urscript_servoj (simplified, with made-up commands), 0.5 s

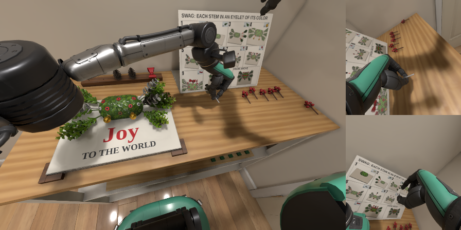R joints 150 79 -94 128 59 -87 63, 520 -327 1122, 47 -16 -87, 81 -31 50, 10, tips 15 29 124, 15 65 125, 6 44 74, -10 40 66, -21 39 59. L joints 108 -12 -87 59 106 -59 -14, 477 -276 868, -14 -2 -99, -12 99 0, 0, tips 15 -38 124, 16 -53 126, 7 -44 68, -10 -41 60, -21 -40 55. Torso joints 131. Base. Head -14 36. Camera 204 -22 1156, 59 -20 -79, -23 -97 7
right: servoj([2.6121, 1.3866, -1.6381, 2.2319, 1.0305, -1.5211, 1.0944])
right: rq_move(227)
right: set_thumb([0.015, 0.029, 0.124])
right: set_index([0.015, 0.065, 0.125])
right: set_middle([0.006, 0.044, 0.074])
right: set_ring([-0.010, 0.040, 0.066])
right: set_little([-0.021, 0.039, 0.059])
left: servoj([1.8804, -0.2059, -1.5177, 1.0293, 1.8484, -1.0225, -0.2463])
left: rq_move(255)
left: set_thumb([0.015, -0.038, 0.124])
left: set_index([0.016, -0.053, 0.126])
left: set_middle([0.007, -0.044, 0.068])
left: set_ring([-0.010, -0.041, 0.060])
left: set_little([-0.021, -0.040, 0.055])
set_torso([0.131])
set_base([0.000, 0.000, 0.0000])
set_head([-0.2459, 0.6294])

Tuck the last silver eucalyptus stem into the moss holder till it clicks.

right: servoj([2.6107, 1.3881, -1.6392, 2.2322, 1.0294, -1.5192, 1.0943])
right: set_middle([0.007, 0.043, 0.074])
right: set_ring([-0.010, 0.040, 0.065])
left: servoj([2.0784, 0.0506, -1.5928, 1.4069, 1.7248, -1.0062, 0.1370])
left: set_thumb([0.015, -0.044, 0.122])
left: set_index([0.017, -0.047, 0.124])
left: set_ring([-0.010, -0.042, 0.061])
left: set_little([-0.021, -0.041, 0.055])
set_head([-0.2475, 0.6295])
